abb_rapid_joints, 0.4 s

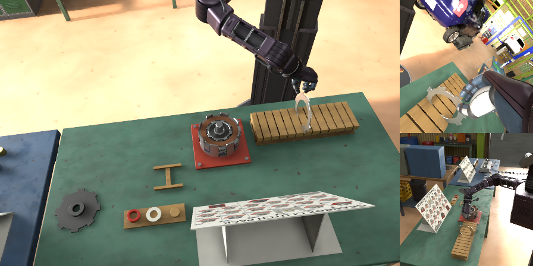R joints 82 27 -98 90 120 -53 -69, 447 36 207, 4 10 -99, -43 90 7, 11, tips 12 28 105, 20 52 105, 5 51 106, -9 34 55, -18 33 50. Torso joints 808. Base. Camera 1153 -117 912, -56 -17 -81, -20 98 -6
MoveAbsJ [82.0,27.3,-98.1,89.8,119.6,-53.2,-69.2], vmax, fine, tool0;
g_MoveTo 11.0;
Set_thumb [12.4,27.6,104.6];
Set_index [20.2,51.5,105.0];
Set_middle [5.0,50.8,105.5];
Set_ring [-8.5,33.9,55.5];
Set_little [-18.2,33.1,49.8];
Set_torso [807.7];
Set_base [0.0,0.0,0.0];

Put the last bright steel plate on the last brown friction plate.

MoveAbsJ [78.8,24.8,-97.4,86.8,122.7,-48.9,-64.7], vmax, fine, tool0;
g_MoveTo 10.6;
Set_thumb [12.5,27.5,104.5];
Set_ring [-8.6,33.7,55.2];
Set_little [-17.8,33.2,49.2];
Set_torso [806.3];
Set_base [0.1,-0.1,0.0];
